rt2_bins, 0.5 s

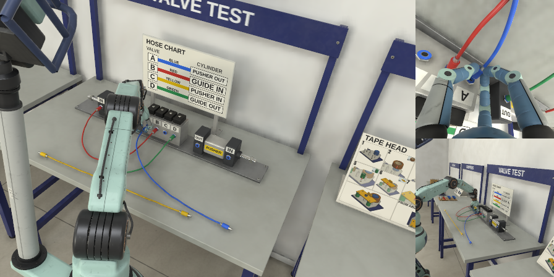R 638 357 70, 28 6 -96, -19 98 1, 7, tips 0 -20 148, 6 2 145, -7 4 146. Base. Camera -432 -418 1032, 74 31 -60, 46 -88 11

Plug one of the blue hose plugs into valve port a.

0 132 129 128 128 128 128 246 128 128 128 128 128 128 128 128 128 128 128 128
